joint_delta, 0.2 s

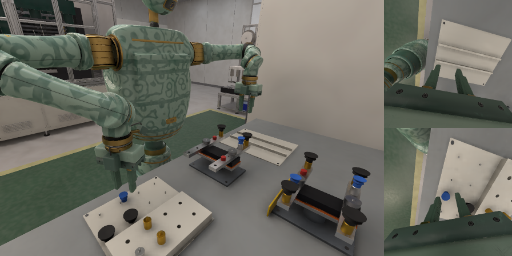R joints 103 73 -123 124 -126 79 -88, 350 -337 56, 0 0 -100, 87 49 0, 34. L joints 106 65 -107 129 118 -98 4, 366 270 151, 0 0 -100, 100 1 0, 37. Torso joints 365. Base. Camera 754 -508 393, -63 67 -38, 72 69 2

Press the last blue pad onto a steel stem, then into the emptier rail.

R491512496496491492492500 B500500500
